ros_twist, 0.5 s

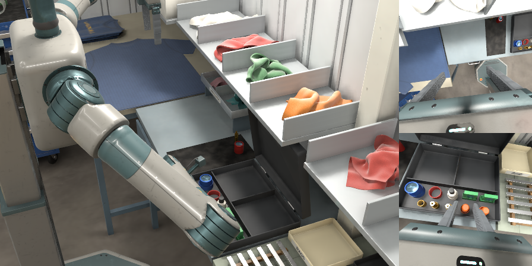R 434 -212 61, 54 0 -84, 0 -100 0, 47. L 439 407 417, 0 0 -100, 0 -100 0, 128. Base. Camera 7 -1286 1191, 28 77 -58, 94 -35 -2

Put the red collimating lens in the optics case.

right_twist: {linear: {x: 0.075, y: 0.160, z: 0.042}, angular: {x: 0.00, y: -0.01, z: 0.00}}
right_gripper: {position: 0.047}
left_twist: {linear: {x: 0.000, y: 0.000, z: 0.000}, angular: {x: 0.00, y: 0.00, z: 0.00}}
left_gripper: {position: 0.128}
cmd_vel: {linear: {x: 0.000, y: 0.000}, angular: {z: 0.000}}
